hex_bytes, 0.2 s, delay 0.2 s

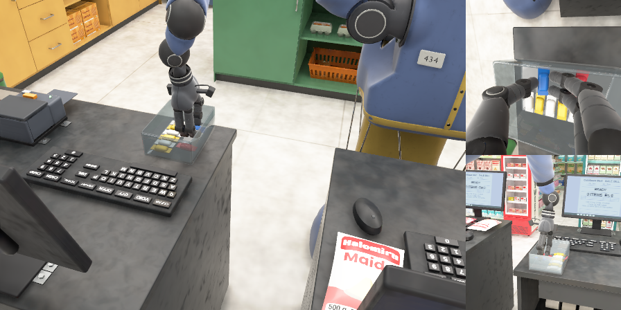R -100 631 972, 14 96 22, -27 25 -93, 18, tips 0 -20 176, 15 19 178, -15 20 177. Camera 676, 1 60 80, 100 -2 0

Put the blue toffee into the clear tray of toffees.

801801800800800800FAF8007EE80F8007E67F9800800800
